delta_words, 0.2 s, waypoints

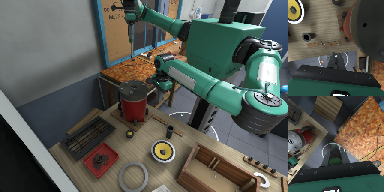R -78 200 876, 0 100 0, -22 0 97, 29. L 100 441 558, 0 100 0, -52 0 85, 8. Base. Camera 602, 2 61 79, 100 -4 0

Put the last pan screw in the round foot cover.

R right 0 ccw 1 close 29 L right 1 up 23 away 1 ccw 21 close 8 B500500499
